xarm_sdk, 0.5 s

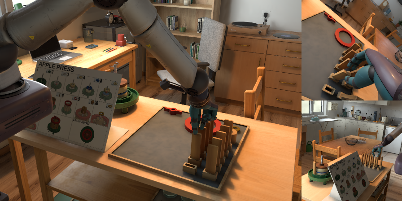R 436 -426 153, 0 0 -100, 100 -3 0, 24, tips 15 27 125, 24 67 126, 6 66 125, -10 40 66, -21 39 59. Base. Camera -425 -663 651, 82 39 -41, 43 -90 1
arm.set_servo_cartesian([436.0, -425.5, 153.3, -179.9, 0.0, 88.4])
arm.set_gripper_position(213)
arm.move_thumb(15.3, 27.4, 124.9)
arm.move_index(23.9, 66.8, 125.7)
arm.move_middle(6.3, 66.2, 125.4)
arm.move_ring(-9.7, 40.3, 65.7)
arm.move_little(-21.2, 39.3, 59.3)
base.move(0.0, 0.0, 0.0)

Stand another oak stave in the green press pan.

arm.set_servo_cartesian([436.2, -426.2, 129.7, -180.0, 0.1, 88.4])
arm.move_thumb(15.5, 27.5, 124.9)
arm.move_index(23.8, 66.8, 125.7)
arm.move_middle(6.3, 67.1, 125.4)
arm.move_ring(-9.7, 40.3, 65.8)
arm.move_little(-20.9, 39.3, 59.4)
base.move(-0.1, -0.1, 0.0)
